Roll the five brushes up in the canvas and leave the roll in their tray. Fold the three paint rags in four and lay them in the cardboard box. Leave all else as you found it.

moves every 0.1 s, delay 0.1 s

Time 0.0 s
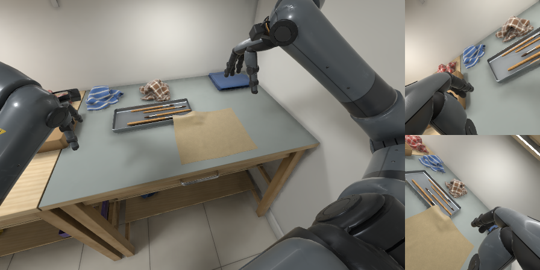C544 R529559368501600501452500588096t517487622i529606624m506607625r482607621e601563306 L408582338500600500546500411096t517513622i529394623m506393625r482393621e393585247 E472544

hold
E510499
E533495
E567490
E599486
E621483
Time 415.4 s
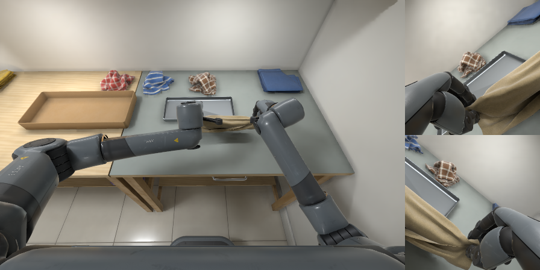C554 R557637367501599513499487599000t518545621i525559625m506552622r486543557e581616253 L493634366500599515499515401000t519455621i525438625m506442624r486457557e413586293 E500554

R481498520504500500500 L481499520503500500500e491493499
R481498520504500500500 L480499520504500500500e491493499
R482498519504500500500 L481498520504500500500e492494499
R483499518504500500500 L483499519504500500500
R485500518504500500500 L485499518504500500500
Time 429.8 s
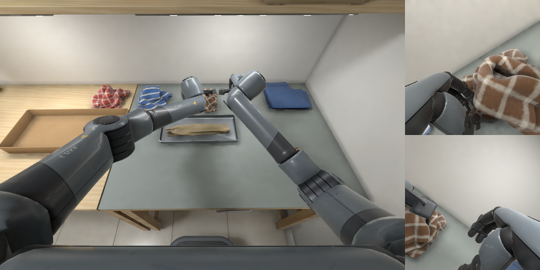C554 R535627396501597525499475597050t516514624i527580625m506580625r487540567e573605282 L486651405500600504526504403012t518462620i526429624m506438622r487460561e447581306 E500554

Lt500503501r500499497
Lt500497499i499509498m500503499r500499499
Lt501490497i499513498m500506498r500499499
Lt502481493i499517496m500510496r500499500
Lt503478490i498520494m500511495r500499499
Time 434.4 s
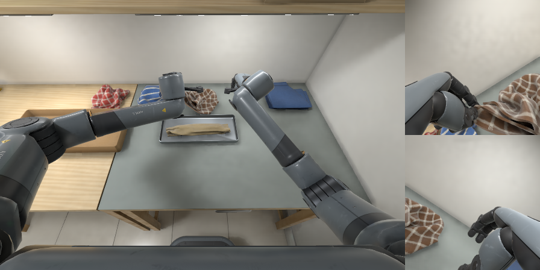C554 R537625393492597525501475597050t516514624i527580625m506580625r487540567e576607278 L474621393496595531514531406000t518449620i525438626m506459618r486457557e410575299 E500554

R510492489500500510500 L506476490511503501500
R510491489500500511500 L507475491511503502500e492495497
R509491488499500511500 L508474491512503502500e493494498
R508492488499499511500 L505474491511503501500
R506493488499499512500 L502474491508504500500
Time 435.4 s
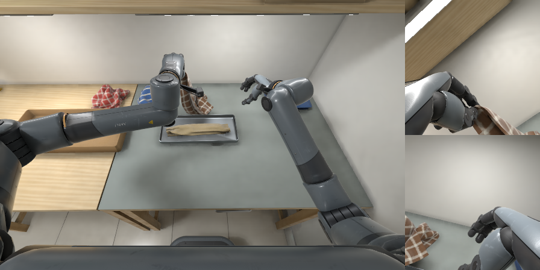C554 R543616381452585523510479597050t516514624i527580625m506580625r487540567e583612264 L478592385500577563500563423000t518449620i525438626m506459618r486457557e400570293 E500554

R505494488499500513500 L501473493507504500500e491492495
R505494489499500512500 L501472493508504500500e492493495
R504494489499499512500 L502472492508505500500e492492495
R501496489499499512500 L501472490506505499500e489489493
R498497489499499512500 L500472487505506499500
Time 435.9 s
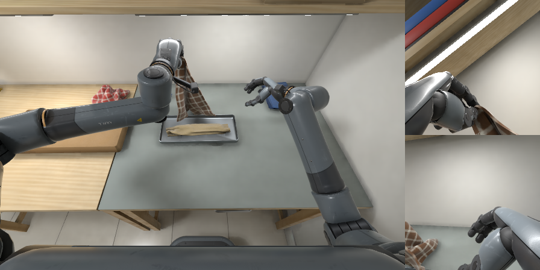C554 R545613375434572521513484598050t516514624i527580625m506580625r487540567e584614257 L479577381506568573494573432000t518449620i525438626m506460618r486457557e395565291 E500554

R496498490499498512500 L500472486505506499500
R495498490499498512500 L500473486504506499500
R495499490498498512500 L500473486504506499500
R495499490498498512500 L499472486504506499500e488483489
R495499490499498512500 L499471485504505499500
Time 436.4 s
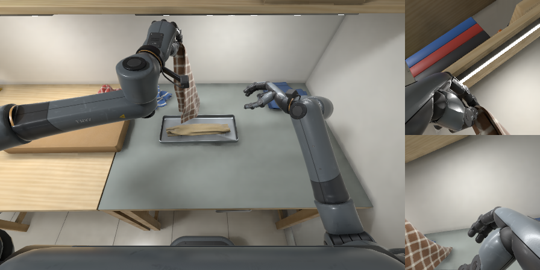C554 R542611369419556517513489598050t516514624i527580625m506580625r487540567e583616251 L479562374515561577488579440000t518449620i525439626m506460618r486457557e389559285 E500554

R495498491499498511500 L500470485504506500500
R495499492499497511500 L500472484503506500500
R495501493499497512500 L500473482501506500500
R495502494499497512500 L500473481500506500500
R495502495499496511500 L500474482500506500500
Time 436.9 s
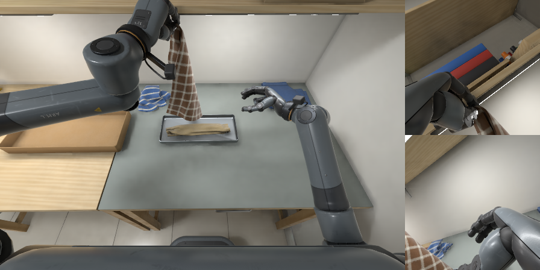C554 R538610364408537513511493599050t516514624i527580625m506580625r487540567e580617247 L479547366524557579483582446000t518449620i525439626m506460618r486457557e383550279 E500554

R497501496499497508500 L499482488
hold
L500499500
hold
hold
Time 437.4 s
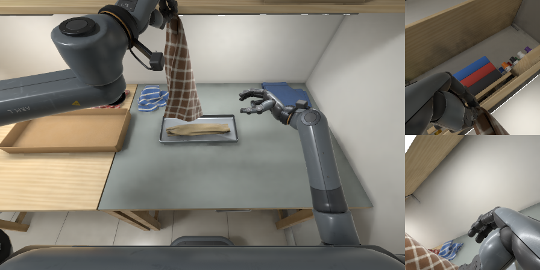C554 R536610363404527509508496600050t516514624i527580625m506580625r487540567e579618246 L479539361528557577480582447000t518449620i525439626m506460618r486457557e381545275 E500554

B493500500
B479500500
B463500501
B452500501
B447500501
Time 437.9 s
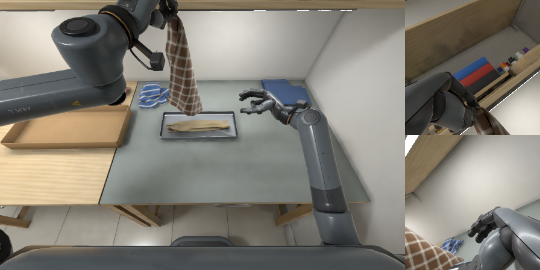C555 R536611362404527508508496600050t516514624i527580625m506580625r487540567e579618244 L479540361528558577480582446000t518449620i525439626m506460618r486457557e381545273 E500554

B451500500
B460500500
B475500500
hold
hold
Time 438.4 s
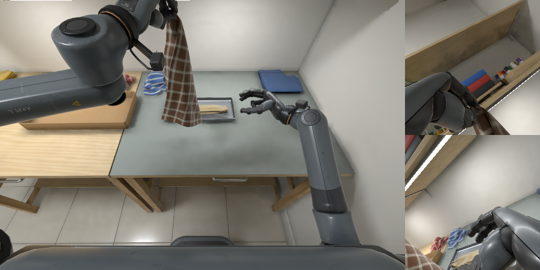C554 R537610363404527509508495600050t516514624i527580625m506580625r487540567e579618247 L479539361528557577480582447000t518449620i525439626m506460618r486457557e381545276 E500554

hold
hold
hold
hold
hold
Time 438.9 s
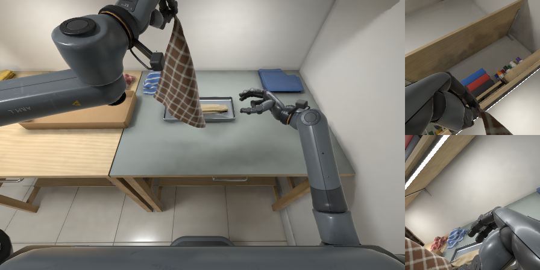C554 R536610363404527509508496600050t516514624i527580625m506580625r487540567e579618246 L479540361528557577480582446000t518449620i525439626m506460618r486457557e381545275 E500554

hold
hold
hold
hold
hold
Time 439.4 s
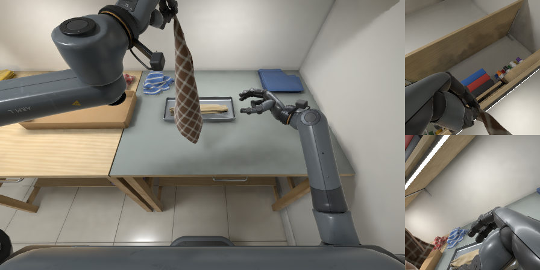C554 R536610363404527509508496600050t516514624i527580625m506580625r487540567e579618246 L479540361528557577480582446000t518449620i525439626m506460618r486457557e381545275 E500554

hold
hold
hold
hold
hold
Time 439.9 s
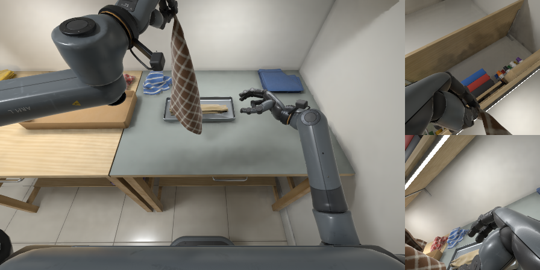C554 R536610363404527509508496600050t516514624i527580625m506580625r487540567e579618246 L479540361528557577480582446000t518449620i525439626m506460618r486457557e381545275 E500554

L500500500
hold
hold
hold
hold
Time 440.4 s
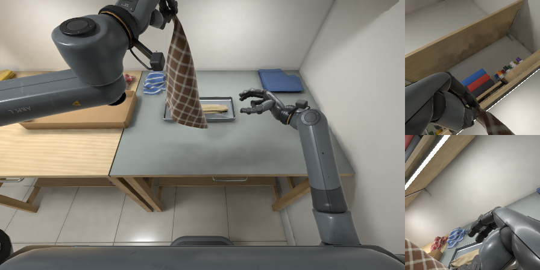C554 R536610363404527509508496600050t516514624i527580625m506580625r487540567e579618246 L479540361528557577480582447000t518449620i525439626m506460618r486457557e381545275 E500554

hold
hold
hold
hold
hold
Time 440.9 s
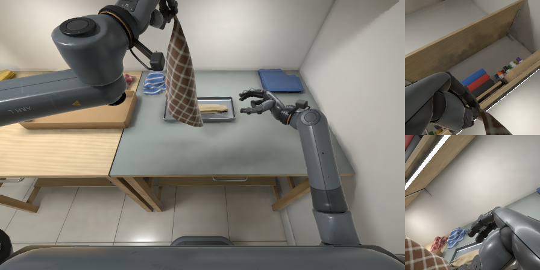C554 R536610363404527509508496600050t516514624i527580625m506580625r487540567e579618246 L479540361528557577480582446000t518449620i525439626m506460618r486457557e381545275 E500554

hold
hold
hold
hold
hold
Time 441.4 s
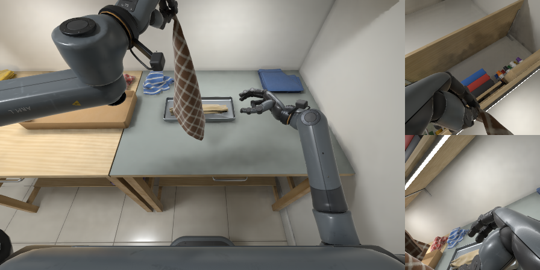C554 R536610363404527509508496600050t516514624i527580625m506580625r487540567e579618246 L479540361528557577480582447000t518449620i525439626m506460618r486457557e381545275 E500554

hold
hold
hold
hold
hold
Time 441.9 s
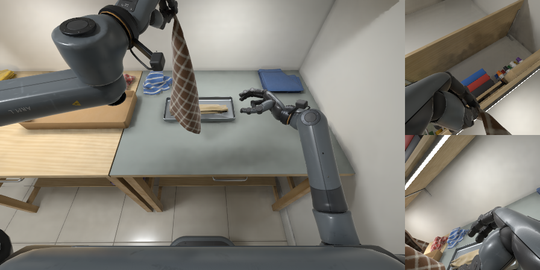C554 R536610363404527509508496600050t516514624i527580625m506580625r487540567e579618246 L479540361528557577480582447000t518449620i525439626m506460618r486457557e381545275 E500554

hold
hold
hold
hold
hold
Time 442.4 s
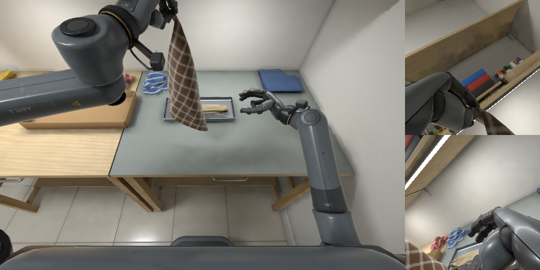C554 R536610363404527509508496600050t516514624i527580625m506580625r487540567e579618246 L479540361528557577480582447000t518449620i525439626m506460618r486457557e381545275 E500554

hold
hold
hold
hold
hold
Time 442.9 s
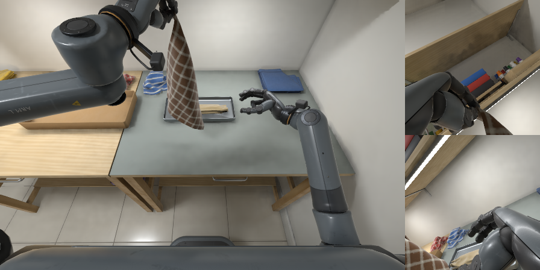C554 R536610363404527509508496600050t516514624i527580625m506580625r487540567e579618246 L479540361528557577480582447000t518449620i525439626m506460618r486457557e381545275 E500554

hold
hold
hold
hold
hold
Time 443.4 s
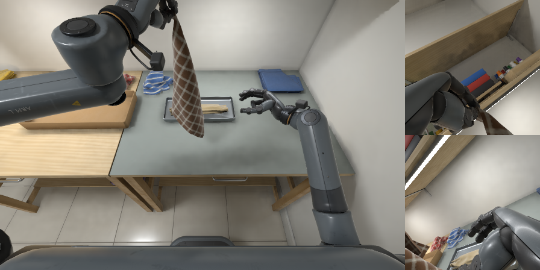C554 R536610363404527509508496600050t516514624i527580625m506580625r487540567e579618246 L479540361528557577480582447000t518449620i525439626m506460618r486457557e381545275 E500554

hold
hold
hold
hold
hold
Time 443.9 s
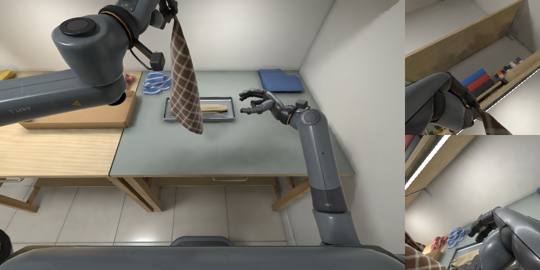C554 R536610363404527509508496600050t516514624i527580625m506580625r487540567e579618246 L479540361528557577480582447000t518449620i525439626m506460618r486457557e381545275 E500554

hold
hold
hold
hold
hold
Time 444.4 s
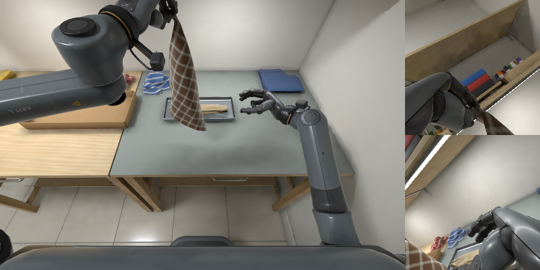C554 R536610363404527509508496600050t516514624i527580625m506580625r487540567e579618246 L479540361528557577480582447000t518449620i525439626m506460618r486457557e381545275 E500554

hold
hold
hold
hold
hold
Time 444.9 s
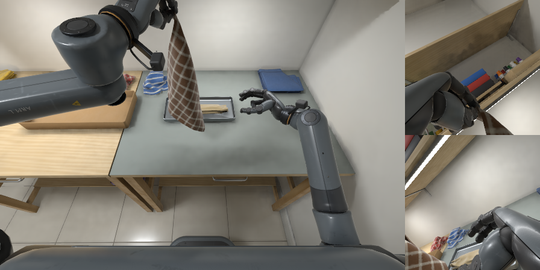C554 R536610363404527509508496600050t516514624i527580625m506580625r487540567e579618246 L479540361528557577480582447000t518449620i525439626m506460618r486457557e381545275 E500554

hold
hold
hold
hold
hold
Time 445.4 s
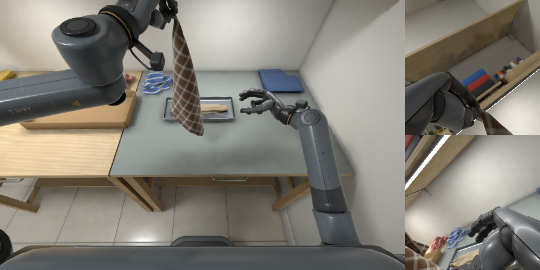C554 R536610363404527509508496600050t516514624i527580625m506580625r487540567e579618246 L479540361528557577480582447000t518449620i525439626m506460618r486457557e381545275 E500554

hold
hold
hold
hold
hold
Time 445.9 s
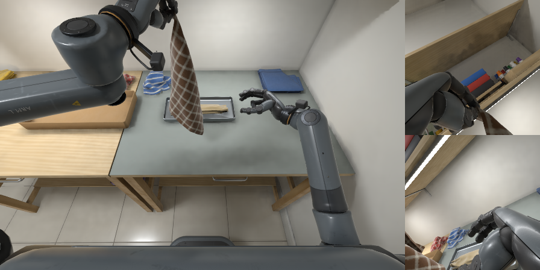C554 R536610363404527509508496600050t516514624i527580625m506580625r487540567e579618246 L479540361528557577480582447000t518449620i525439626m506460618r486457557e381545275 E500554

hold
hold
hold
hold
hold
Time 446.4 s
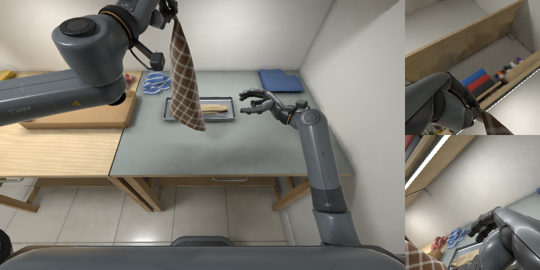C554 R536610363404527509508496600050t516514624i527580625m506580625r487540567e579618246 L479540361528557577480582447000t518449620i525439626m506460618r486457557e381545275 E500554

hold
hold
hold
hold
hold
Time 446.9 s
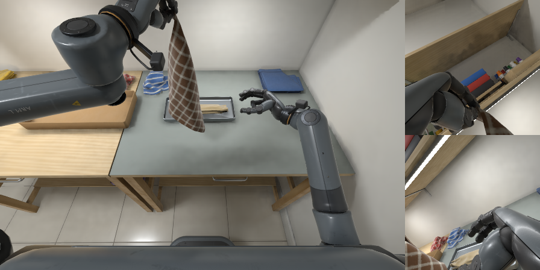C554 R536610363404527509508496600050t516514624i527580625m506580625r487540567e579618246 L479540361528557577480582447000t518449620i525439626m506460618r486457557e381545275 E500554

hold
hold
hold
hold
hold
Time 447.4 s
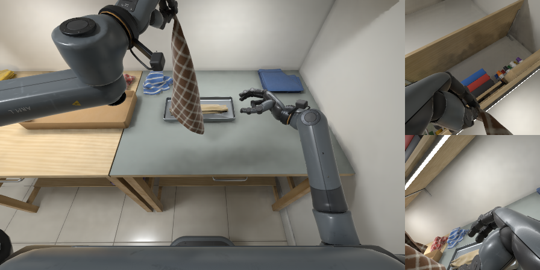C554 R536610363404527509508496600050t516514624i527580625m506580625r487540567e579618246 L479540361528557577480582447000t518449620i525439626m506460618r486457557e381545275 E500554

hold
hold
hold
hold
hold
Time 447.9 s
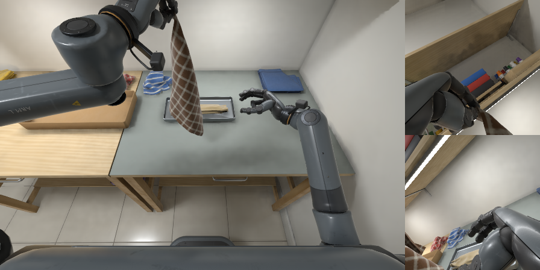C554 R536610363404527509508496600050t516514624i527580625m506580625r487540567e579618246 L479540361528557577480582447000t518449620i525439626m506460618r486457557e381545275 E500554

hold
hold
hold
hold
hold
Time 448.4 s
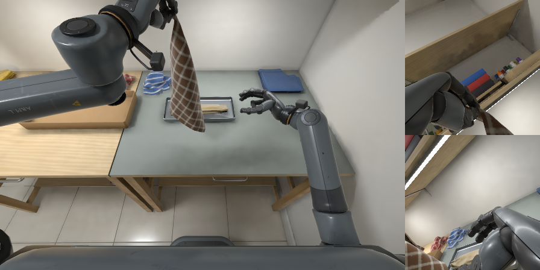C554 R536610363404527509508496600050t516514624i527580625m506580625r487540567e579618246 L479540361528557577480582447000t518449620i525439626m506460618r486457557e381545275 E500554

hold
hold
hold
hold
hold
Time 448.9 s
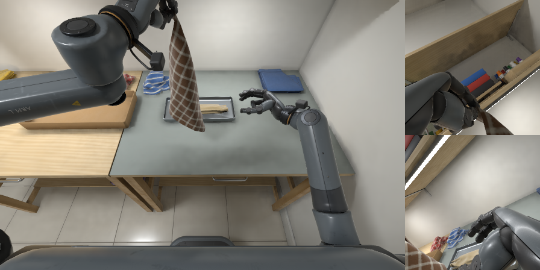C554 R536610363404527509508496600050t516514624i527580625m506580625r487540567e579618246 L479540361528557577480582447000t518449620i525439626m506460618r486457557e381545275 E500554

hold
hold
hold
hold
hold
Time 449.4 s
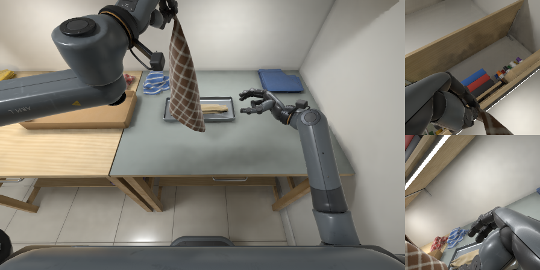C554 R536610363404527509508496600050t516514624i527580625m506580625r487540567e579618246 L479540361528557577480582447000t518449620i525439626m506460618r486457557e381545275 E500554

hold
hold
hold
hold
hold
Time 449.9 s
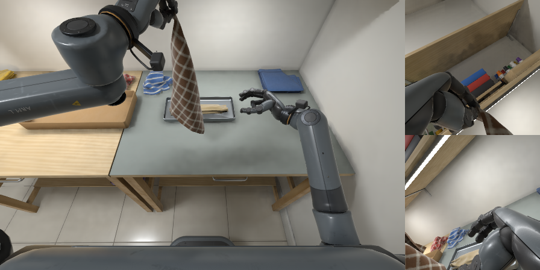C554 R536610363404527509508496600050t516514624i527580625m506580625r487540567e579618246 L479540361528557577480582447000t518449620i525439626m506460618r486457557e381545275 E500554

hold
hold
hold
hold
hold
hold
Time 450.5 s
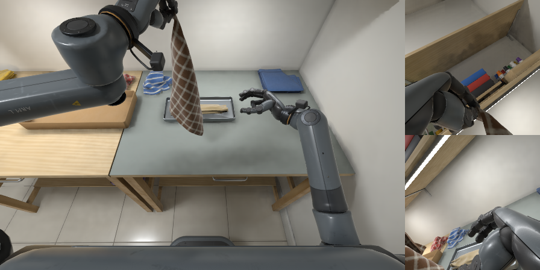C554 R536610363404527509508496600050t516514624i527580625m506580625r487540567e579618246 L479540361528557577480582447000t518449620i525439626m506460618r486457557e381545275 E500554

hold
hold
hold
hold
hold
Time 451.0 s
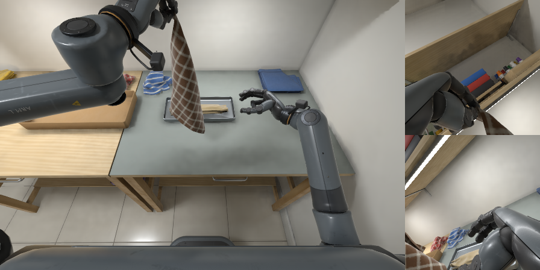C554 R536610363404527509508496600050t516514624i527580625m506580625r487540567e579618246 L479540361528557577480582447000t518449620i525439626m506460618r486457557e381545275 E500554

hold
hold
hold
hold
hold
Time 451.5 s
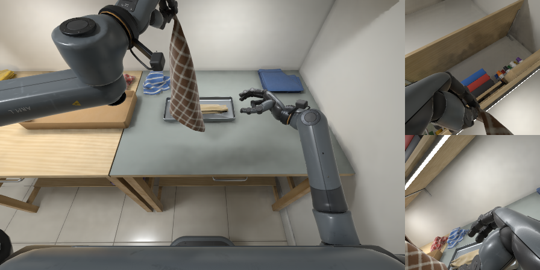C554 R536610363404527509508496600050t516514624i527580625m506580625r487540567e579618246 L479540361528557577480582447000t518449620i525439626m506460618r486457557e381545275 E500554

hold
hold
hold
L500500499500503500500
L500500498501505500500
L500499497501506499500
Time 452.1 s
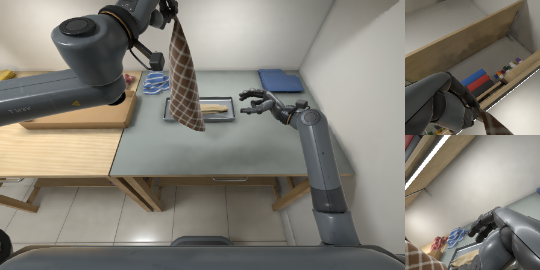C554 R536610363404527509508496600050t516514624i527580625m506580625r487540567e579618246 L479540361529557577479582447000t518449620i525439626m506460618r486457557e380545274 E500554

L500500496501507499500
L500500497501507499500
L501500498501507499500
L500500498501509500500
L499501497500512500500
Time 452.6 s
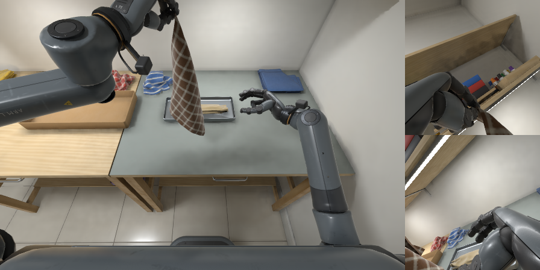C554 R536610363404527509508496600050t516514624i527580625m506580625r487540567e579618246 L480539359539555574474583451000t517449620i525439626m506460618r486457557e378546270 E500554

L498502496500513499500
L498502497500513499500
L499502498500513499500
L499502498500513499500
L499503498500513499500
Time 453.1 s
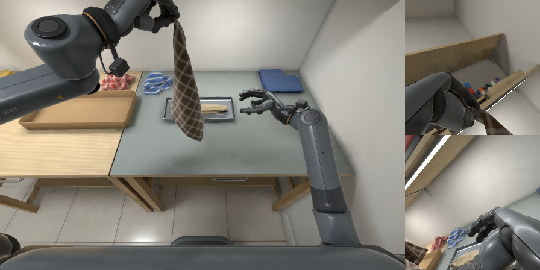C554 R537610363404527509508496600050t516514624i527580625m506580625r487540567e579618246 L480540358555555563464584459000t517449620i525439626m506460618r486457557e376551266 E500554

L499503498500513499500
L499502498500512499500
L499501498500512499500
L499501498500513500500
L499502498500513500500
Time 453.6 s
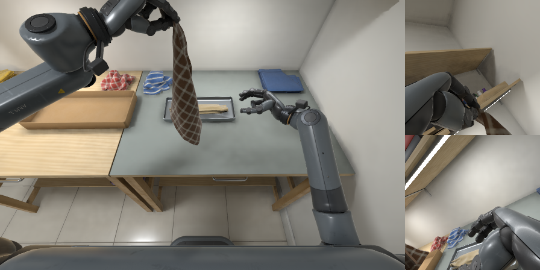C554 R537610363404527509508496600050t516514624i527580625m506580625r487540567e579618246 L479542357569554549457584468000t517449620i525440626m506460618r486457557e378560267 E500554

L499501498500513499500
L498501498500513499500e507511510
L499502498500513499500
L499502499500512499500
L500502499500512499500
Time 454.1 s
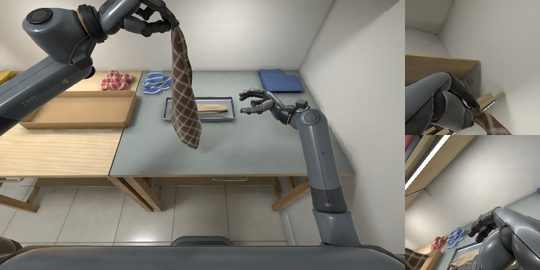C554 R536610363404527509508496600050t516514624i527580625m506580625r487540567e579618246 L479543355579553531451585479000t517449620i525440626m506460618r486457557e381565271 E500554

L500502498500513500500
L500502498500513500500
L500501498501513499500
L500501498500513499500
L500501498500512500500
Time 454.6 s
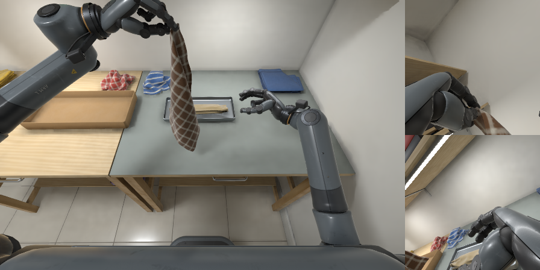C554 R536610363404527509508496600050t516514624i527580625m506580625r487540567e579618246 L479544354585552512449586492000t517449620i525440626m506460618r486457557e385567278 E500554

L500502498500512500500
L500502498500513499500
L500502498500513499500
L500502498500513500500
L500502498500513500500
